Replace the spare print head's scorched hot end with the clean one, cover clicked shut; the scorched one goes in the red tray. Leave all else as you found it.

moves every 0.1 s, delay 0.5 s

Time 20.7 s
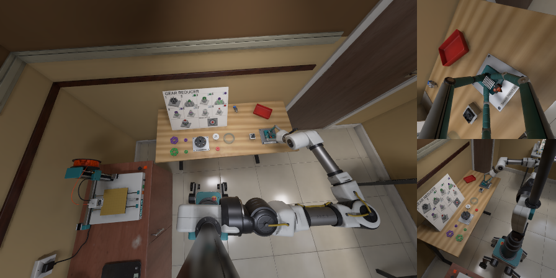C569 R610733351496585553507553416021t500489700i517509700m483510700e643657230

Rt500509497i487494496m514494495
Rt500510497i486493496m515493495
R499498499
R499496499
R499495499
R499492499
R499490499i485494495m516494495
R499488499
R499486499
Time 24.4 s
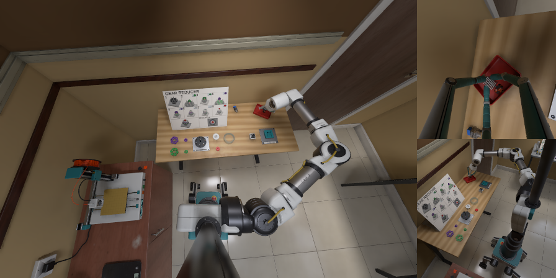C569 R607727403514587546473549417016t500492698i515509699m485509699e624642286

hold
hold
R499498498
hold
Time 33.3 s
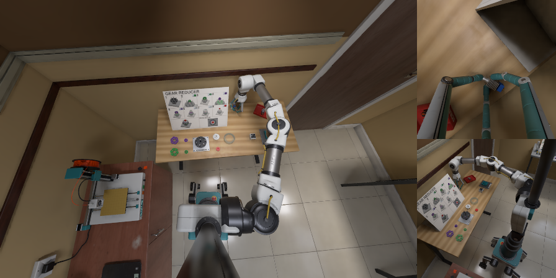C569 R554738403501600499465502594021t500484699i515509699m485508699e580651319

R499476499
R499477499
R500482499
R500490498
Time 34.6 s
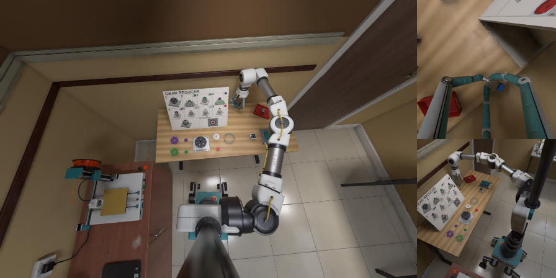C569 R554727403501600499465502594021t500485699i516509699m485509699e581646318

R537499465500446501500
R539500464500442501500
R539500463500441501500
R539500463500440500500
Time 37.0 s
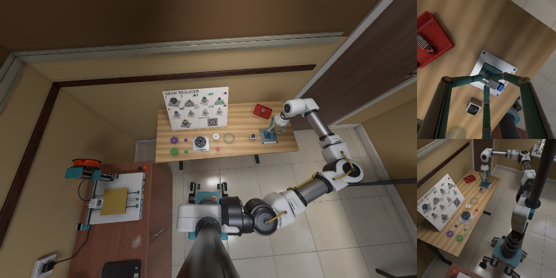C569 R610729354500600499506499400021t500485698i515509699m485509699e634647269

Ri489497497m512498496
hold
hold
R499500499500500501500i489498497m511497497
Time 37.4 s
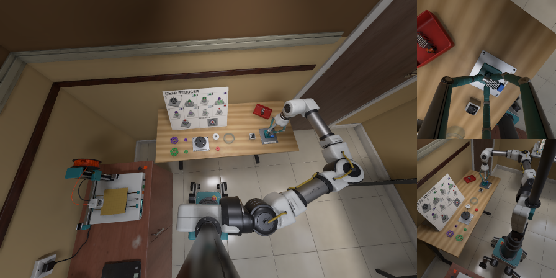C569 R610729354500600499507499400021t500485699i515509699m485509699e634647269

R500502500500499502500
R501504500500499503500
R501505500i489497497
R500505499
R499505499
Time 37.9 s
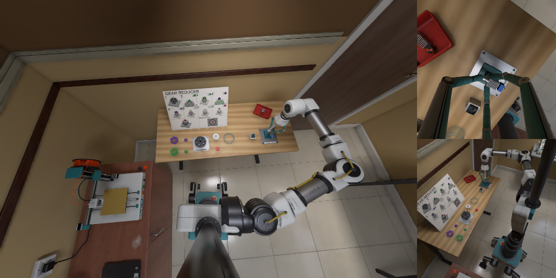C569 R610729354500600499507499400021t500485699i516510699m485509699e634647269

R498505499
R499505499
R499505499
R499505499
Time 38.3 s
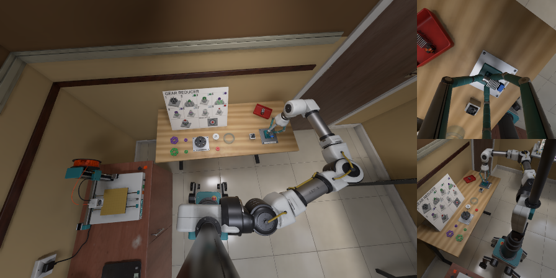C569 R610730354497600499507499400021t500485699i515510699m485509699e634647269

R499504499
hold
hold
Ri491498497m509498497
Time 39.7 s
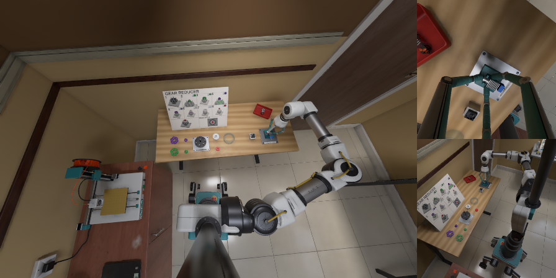C569 R610734354497600499508499400025t500483699i517511699m483510699e634649269

hold
hold
R499491499
R498483498501500500500t500498501i501500500m499501500
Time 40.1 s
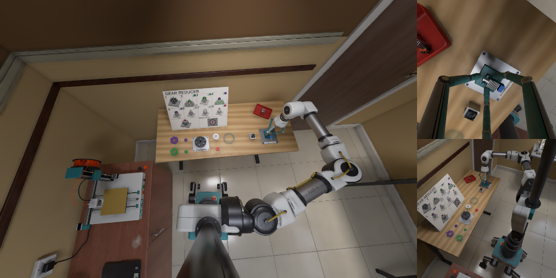C569 R610734354497600499508499400033t500478699i520512699m480512699e634649269

R492475496503500500500
R484472492506500500500t500497500i503501500m497501500
R471479485512500500500t500496500i504502500m496502500
R459488479518500500500t500498500i502501500m498501500
R450497474522500500500t500495500i505503500m495503500
R447500474524500501500t500498500i502501500m498501500
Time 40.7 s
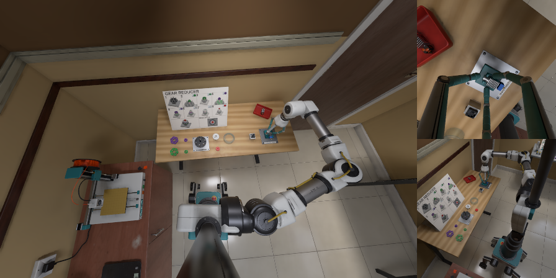C569 R610732354497600499508500400035t500476700i520512700m479512700e634648269

R449501476522500501500t500494500i506503500m495503500
R454502478520500502500t500498500i502501500m499501500
R463501482515500501500t500495500i504503500m496502500
R472501486512500501500
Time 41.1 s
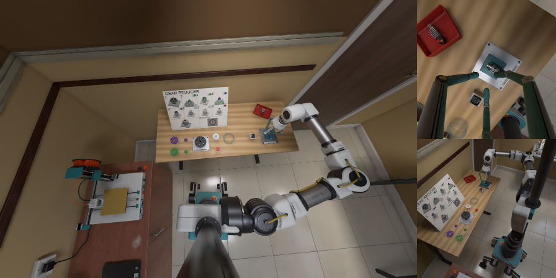C569 R601726351498599513508513401043t500472700i524514700m476514700e638648261

R482500491
R488500494505500501500
hold
hold
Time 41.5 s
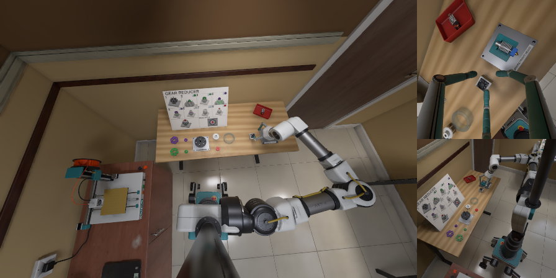C569 R586727345497593537507537407053t500467700i529516700m472517700e641651249

hold
hold
hold
hold
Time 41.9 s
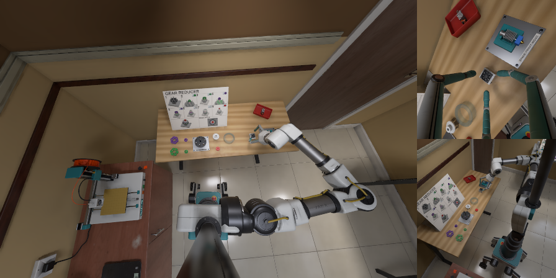C569 R580727343497589545507545411058t500464700i531518700m469518700e642652246

R499499500
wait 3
R499505502
R499511505
R498517509
R498520510t500501500i499499500m501500500
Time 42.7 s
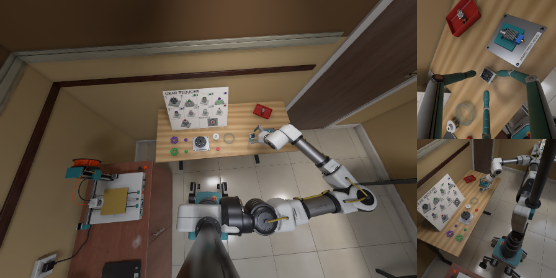C569 R580727343496589545507545411058t500464700i531518700m469518700e642652245

R498519509t500506499i493495499m507496499
R498516508t500502500i498498500m502499500
R498512505t500506499i492495498m508495498
R498508503t500499500i502502500m498501500
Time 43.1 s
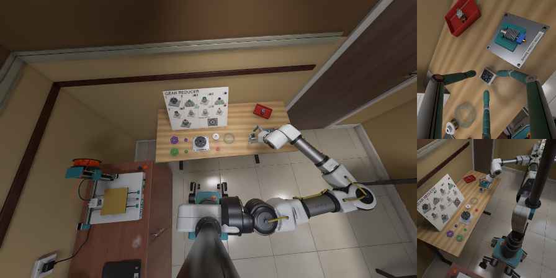C569 R580729344496589545507545411058t500464700i531518700m469518700e642652246

hold
Ri504503501m496503501
R499499500
Rt500502500i498498500m502499500
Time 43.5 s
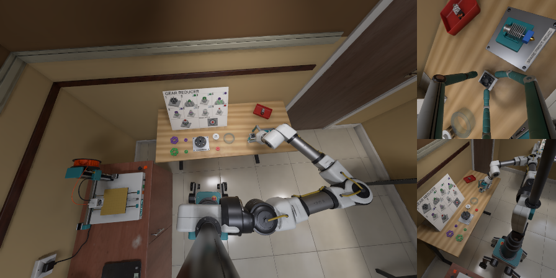C569 R579735347496589545507545411050t500468699i527515699m473515699e641653250

Rt500504500i496497500m504498500
Ri496497500
Rt500504500i495498500m504498500
Rt500504500i495498500m504498500
Rt500504500i499500500m500500501
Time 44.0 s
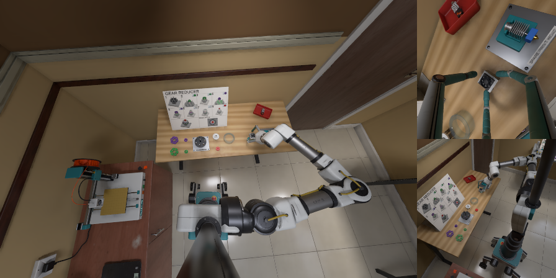C569 R579737348496589545507545411053t500468699i528517700m472516699e641653252

Rt500504501m500501500
Rt500504501
Rt500504500m500500499
Rt500506500
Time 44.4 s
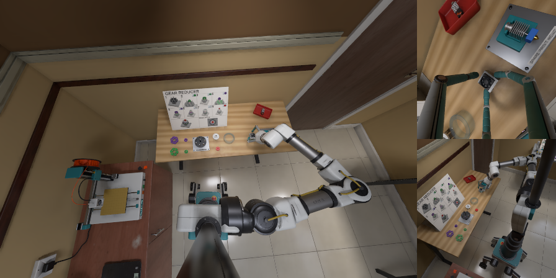C569 R579737348496589545507545411043t500473699i524513700m475514699e641653252

Rt500506500
Rt500505500
Rt500504498i493496498m507497499
Rt500512495i482490494m517490495
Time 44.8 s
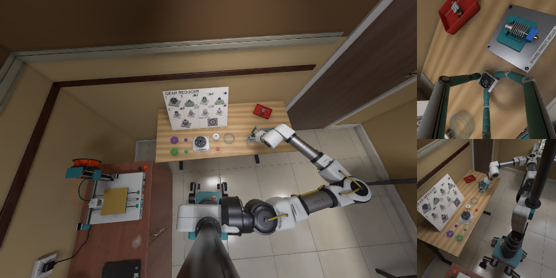C569 R579737348496589545507545411040t500478700i524514700m475515700e641653252

Rt500519492i473484490m527485491
Rt500519493i472484490m528485490
Rt500518493i473485490
hold
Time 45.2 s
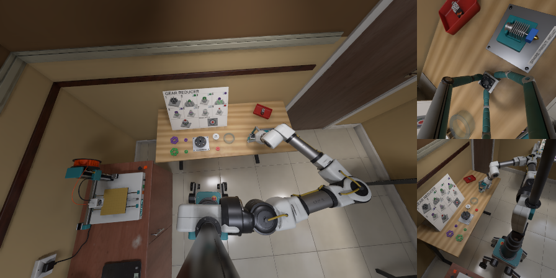C569 R579737348496589545507546411037t500483700i524514700m474514699e641653252

Ri473486490
hold
hold
R499498499
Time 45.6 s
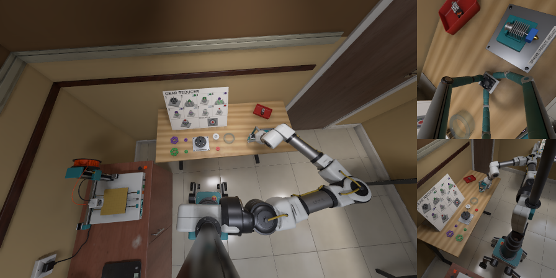C569 R579737348496589545507545411031t500486698i522511699m476513699e641653252

R499496499
R499494499e501495498
R499492499e500496498
R499489500
R499487499
R499484499t500516495i472486490m528486490
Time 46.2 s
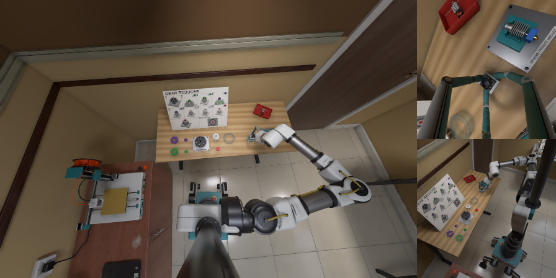C569 R579737348496589545507545411030t500487698i521512699m476513699e641653252

R499482499
R499480499
R499479499
R499481499
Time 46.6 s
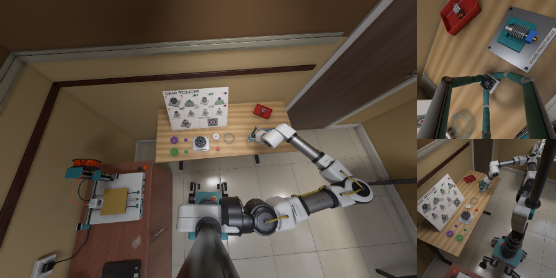C569 R579735348496589545507545411030t500487697i521512699m476513699e641652251

R499486499
R499490499
R499493499
hold
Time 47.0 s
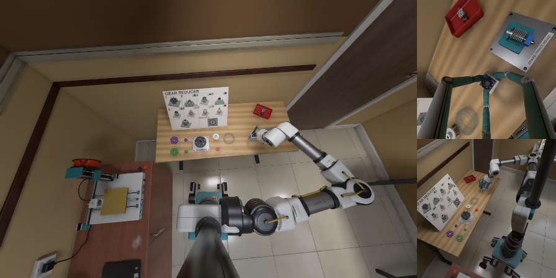C569 R579730348496589545507545411030t500487698i521512699m476513699e641651250

hold
hold
hold
R505498500
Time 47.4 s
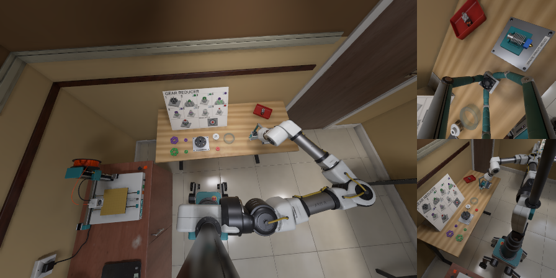C569 R579725348496589545507545411030t500487698i521512699m476513699e641650250

R512498502499500500500i472487489m529486489
R526498504
R538499506498499500500
R548499507497499500500
R554499508497499499500
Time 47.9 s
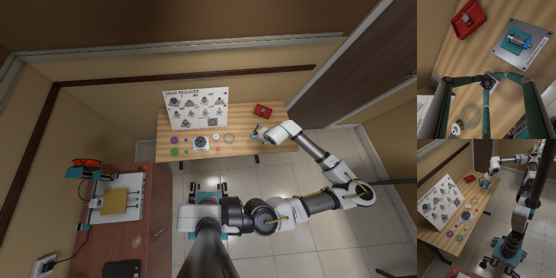C569 R579724348496589545507545411030t500487698i521512699m476513699e641650250

R552499507
R546499507498499499500
R535499505
R525499503
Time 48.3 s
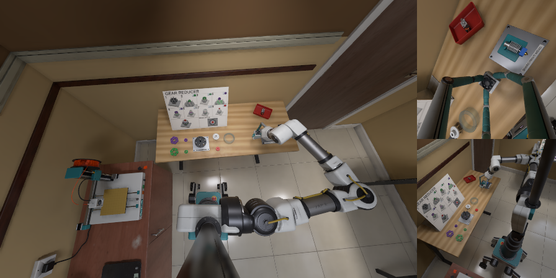C569 R586724349496590544507544411030t500487698i521512699m476513699e642651246

R516499502
R510498500t500515495m530487489
R505498500
hold
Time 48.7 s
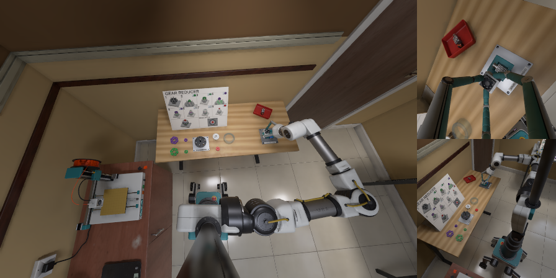C569 R603725352496591541508542409030t500487698i521512699m476513699e643653241

hold
hold
hold
R499499499t500514495i471488489
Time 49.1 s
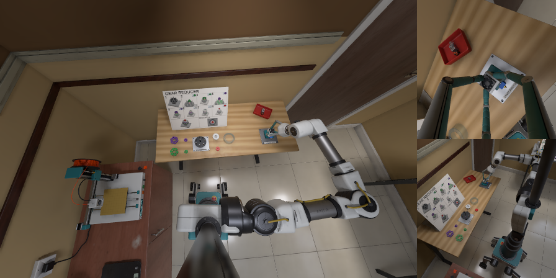C569 R610725353496591540509541409030t500487698i521512699m476513699e643653240

R499502500
R499504500
R499505500
R499505499500501500500
R498505499
R498506499
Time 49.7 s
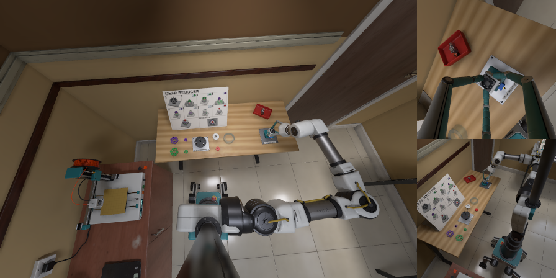C569 R610725353496591541509541409030t500487698i521512699m477513699e643653239

R498506499
R499506498
R499505498m531488488
R499505499
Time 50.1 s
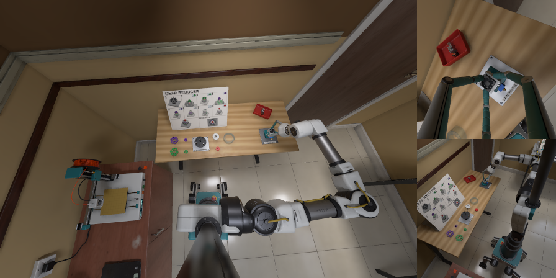C569 R610727353496591541508541409030t500487698i521512699m476513699e643653240

R499505499
R499506499
R499506499
R499504499
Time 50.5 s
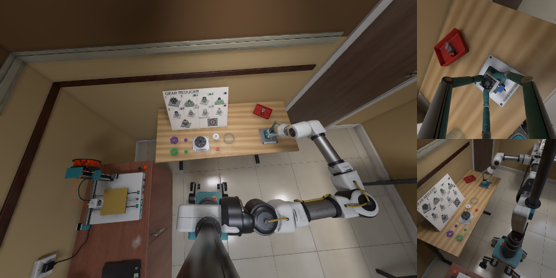C569 R610729353496591540508541409030t500487698i521512699m476513699e643653240

hold
hold
R500503500
Rt500513496i470489489
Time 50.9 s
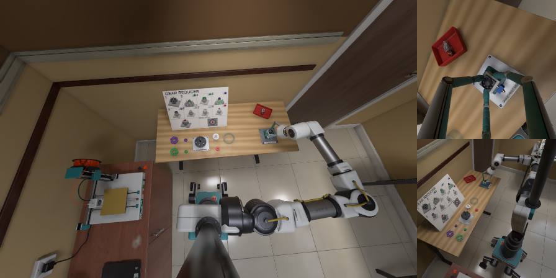C569 R610731353496591541508541409030t500487698i521512699m477513699e643654240

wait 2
R500501499
R500499499
R500497499
R500496499
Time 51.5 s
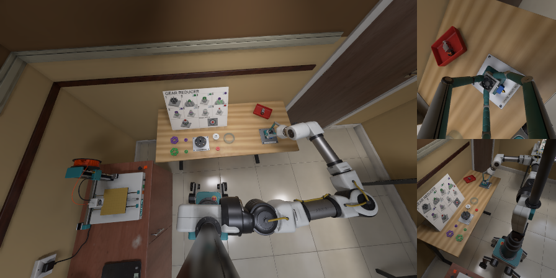C569 R611732354496591541508541409030t500487697i521512699m477513698e643654241

hold
hold
R499496499
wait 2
R499498499
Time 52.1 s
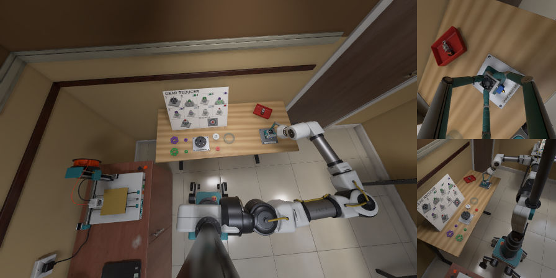C569 R611731353496591541508541409030t500487698i521512699m476513698e643654240

Rt500512497i470488489
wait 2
Rt500507498i481493494m520492494
Rt500501499i497499499m503499499
Rt500499500i501500500m499500500
Rt500498500i501500500m499500500
Rt500498500i501501500m499501500
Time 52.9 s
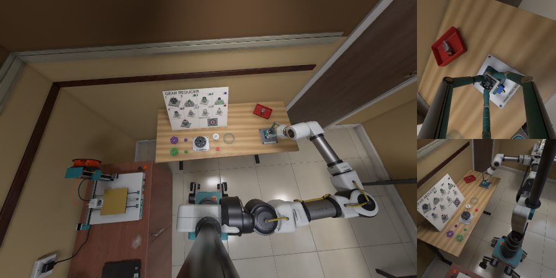C569 R610731353496591541508541409031t500487698i522513699m476514699e643654240

Rt500497500i502501500m499501500
Rt500488500i506504500m494504500
Rt500483501i507504500m492505500
Ri505502500m494504500
Rt500493501i501500500m498501500
R499496498t500494500i503501500m497502500
R499490496t500494500m498501500
R500481494t500494500i504502500m497502500
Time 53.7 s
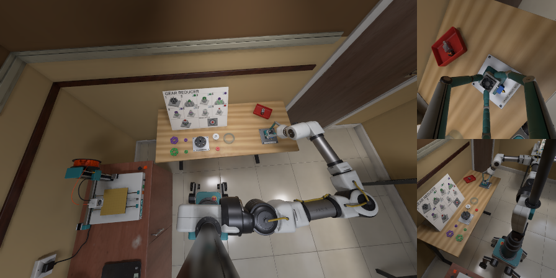C569 R610731353496591541508541409041t500481698i526515699m472516699e643654240

R500470490t500491500i507505500m494504500
R501459486t500495500i505503500m496502500
R500451483t500492500i507504500m493504500
R500449482t500497500i504502500m496502500
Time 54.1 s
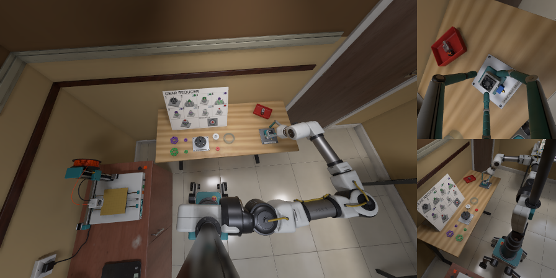C569 R610731353496591541508541409060t500466699i530517699m466520699e643654240

R500453483t500492500i507504500m492504500
R500461486t500496500i504502500m496502500
R500471489t500493500i506504500m494503500
R500479493m497502500
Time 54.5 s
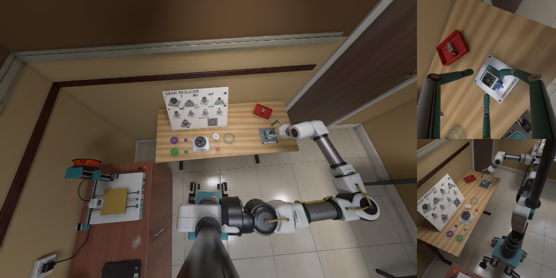C569 R611724351496591541508541409076t500456699i537522699m460523699e643653237

R499486495m499501500
R499491497
hold
hold
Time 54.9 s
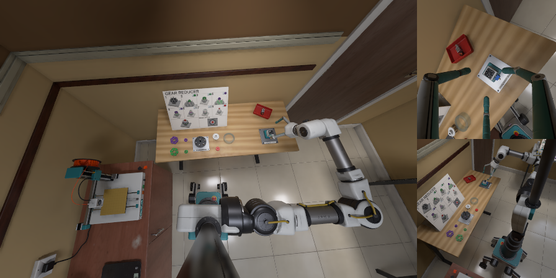C569 R611709346496591541508541409091t500449699i544525699m453527699e643653233

hold
hold
hold
hold
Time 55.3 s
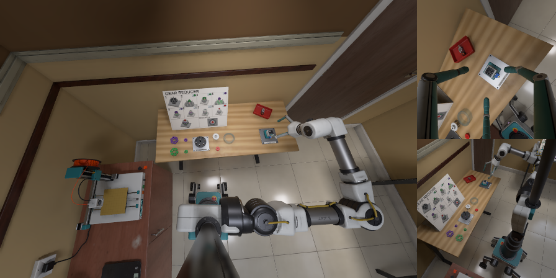C569 R611704344496591541508541409099t500445699i548528699m451528699e643653232

hold
hold
hold
hold
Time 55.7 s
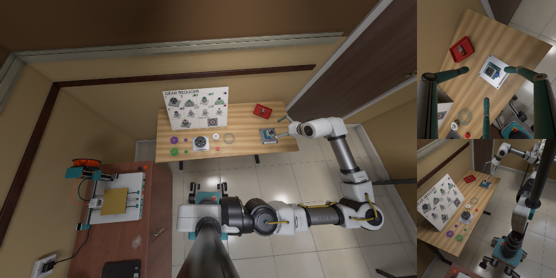C569 R611703344496591540508541409098t500445699i548528699m451528699e643653232

hold
hold
hold
hold
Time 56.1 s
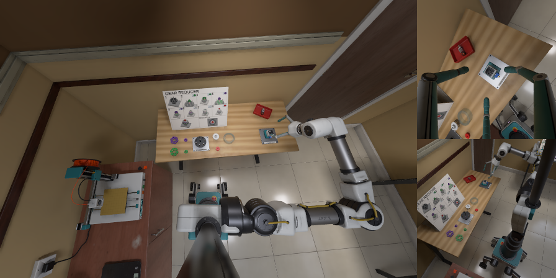C569 R611703344496591541508541409098t500445699i548528699m451528699e643653232

done
